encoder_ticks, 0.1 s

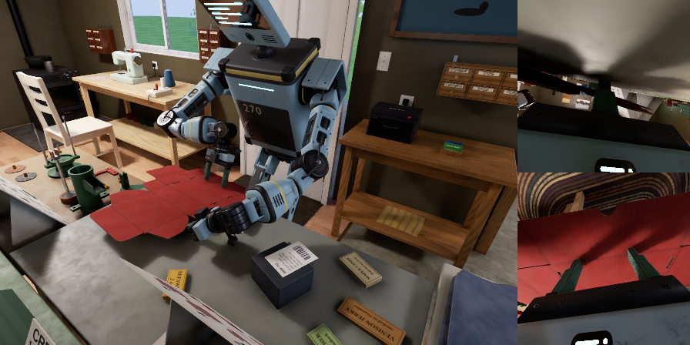R joints 78 23 -87 126 33 -102 94, 368 -49 812, 37 0 -93, -1 100 0, 83. L joints 76 19 -47 48 105 -65 98, 648 95 822, 13 -86 -50, 99 15 0, 0. Torso joints 426. Base. Camera 1112 695 1424, -72 -50 -48, -58 81 2
2933,2310,1057,3482,2426,884,3123,83,2918,2267,1517,2593,3244,1308,3164,0,426,0,0,2048

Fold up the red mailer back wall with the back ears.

2940,2308,1066,3487,2433,874,3122,83,2918,2266,1517,2592,3245,1307,3163,0,426,0,0,2048
